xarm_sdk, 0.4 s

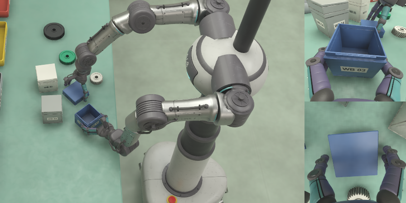R 469 -91 18, 20 17 -97, 65 -76 0, 83, tips 0 -48 95, 8 47 97, -8 47 97. L 421 40 32, 63 -71 -31, -75 -66 0, 60, tips 0 36 96, 8 -36 97, -8 -36 97. Camera 460 884 1415, -15 -55 -82, -99 10 12
right.set_servo_cartesian([469.4, -90.6, 18.4, 179.9, -15.1, 40.5])
right.set_gripper_position(847)
right.move_thumb(0.0, -47.6, 95.5)
right.move_index(7.6, 46.6, 96.6)
right.move_middle(-7.6, 46.5, 96.6)
left.set_servo_cartesian([421.3, 39.9, 31.8, -179.3, -72.1, -49.3])
left.set_gripper_position(611)
left.move_thumb(0.0, 35.6, 95.9)
left.move_index(7.6, -35.5, 96.9)
left.move_middle(-7.6, -35.5, 96.9)

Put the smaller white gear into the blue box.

right.set_servo_cartesian([464.4, -95.0, 48.0, 180.0, -15.6, 40.5])
right.set_gripper_position(739)
right.move_thumb(0.0, -41.7, 96.0)
right.move_index(7.6, 41.3, 96.6)
right.move_middle(-7.6, 41.3, 96.6)
left.set_servo_cartesian([421.3, 40.0, 31.0, -179.7, -72.0, -49.0])
left.set_gripper_position(462)
left.move_thumb(0.0, -1.5, 85.9)
left.move_index(7.6, -2.5, 89.9)
left.move_middle(-7.6, -2.5, 89.9)
